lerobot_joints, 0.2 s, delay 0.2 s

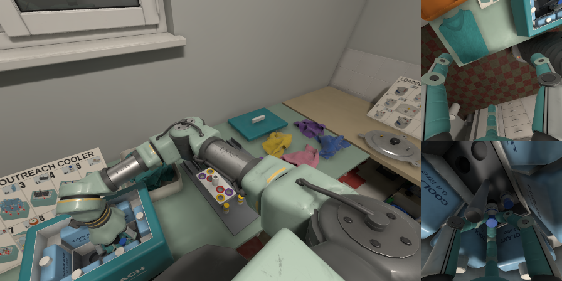R joints 78 7 -100 93 -130 99 -52, 422 30 134, -7 -5 -100, 33 -94 3, 15, tips 0 -16 145, 14 8 145, -13 8 146. L joints -14 133 16 85 -85 112 -119, 412 466 541, 0 0 -100, 0 -100 0, 142, tips 0 82 147, 71 -41 147, -71 -41 147. Torso joints 487. Base. Head -38 41. Camera 92 -49 730, 59 -47 -66, -62 -79 0
{"right_j1.pos": 77.5, "right_j2.pos": 6.8, "right_j3.pos": -99.8, "right_j4.pos": 92.8, "right_j5.pos": -129.9, "right_j6.pos": 99.5, "right_j7.pos": -51.9, "right_grip.pos": 11, "right_thumb_x.pos": 0.0, "right_thumb_y.pos": -15.5, "right_thumb_z.pos": 145.4, "right_index_x.pos": 13.7, "right_index_y.pos": 7.8, "right_index_z.pos": 145.4, "right_middle_x.pos": -13.3, "right_middle_y.pos": 7.5, "right_middle_z.pos": 145.6, "left_j1.pos": -13.7, "left_j2.pos": 132.9, "left_j3.pos": 16.4, "left_j4.pos": 85.4, "left_j5.pos": -84.9, "left_j6.pos": 111.5, "left_j7.pos": -118.7, "left_grip.pos": 100, "left_thumb_x.pos": 0.0, "left_thumb_y.pos": 82.0, "left_thumb_z.pos": 146.6, "left_index_x.pos": 71.1, "left_index_y.pos": -41.0, "left_index_z.pos": 146.5, "left_middle_x.pos": -71.1, "left_middle_y.pos": -41.0, "left_middle_z.pos": 146.5, "t1.pos": 486.9, "forward.pos": 0.0, "left.pos": 0.0, "turn_left.pos": 0.0, "pan.pos": -38.1, "tilt.pos": 41.2}

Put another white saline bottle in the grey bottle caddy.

{"right_j1.pos": 76.6, "right_j2.pos": 6.4, "right_j3.pos": -100.4, "right_j4.pos": 91.7, "right_j5.pos": -130.2, "right_j6.pos": 99.0, "right_j7.pos": -52.2, "right_grip.pos": 0, "right_thumb_x.pos": 0.0, "right_thumb_y.pos": -3.0, "right_thumb_z.pos": 138.7, "right_index_x.pos": -3.1, "right_index_y.pos": -1.3, "right_index_z.pos": 135.4, "right_middle_x.pos": 3.5, "right_middle_y.pos": -2.3, "right_middle_z.pos": 134.8, "left_j1.pos": -13.7, "left_j2.pos": 132.9, "left_j3.pos": 16.4, "left_j4.pos": 85.4, "left_j5.pos": -84.9, "left_j6.pos": 111.5, "left_j7.pos": -118.7, "left_grip.pos": 100, "left_thumb_x.pos": 0.0, "left_thumb_y.pos": 82.0, "left_thumb_z.pos": 146.6, "left_index_x.pos": 71.1, "left_index_y.pos": -41.0, "left_index_z.pos": 146.5, "left_middle_x.pos": -71.1, "left_middle_y.pos": -41.0, "left_middle_z.pos": 146.5, "t1.pos": 486.9, "forward.pos": 0.0, "left.pos": 0.0, "turn_left.pos": 0.0, "pan.pos": -37.9, "tilt.pos": 41.2}
